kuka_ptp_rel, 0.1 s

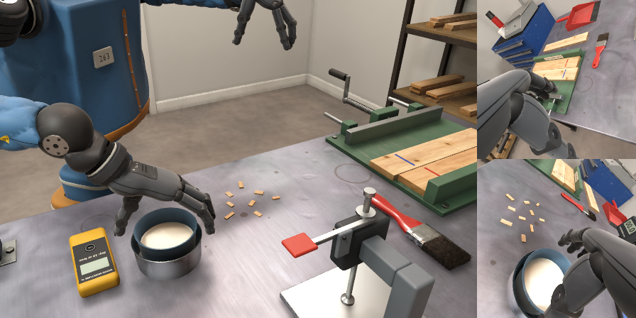R joints 54 85 -61 108 89 -40 -11, 484 -416 870, 2 1 -100, 86 50 2, 96, tips 17 -24 117, 30 117 117, 6 118 118, -19 117 115. L joints 90 11 -62 100 48 -110 71, 536 3 1073, 0 0 -100, -100 0 0, 96, tips 17 13 122, 29 -106 123, 6 -107 125, -18 -107 121. Torso joints 315. Camera 750 -831 1277, -27 82 -51, 95 31 -1

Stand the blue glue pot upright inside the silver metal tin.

R: PTP_REL {A1 0.52, A2 0.38, A3 0.59, A4 0.38, A5 0.49, A6 -0.99, A7 0.09}
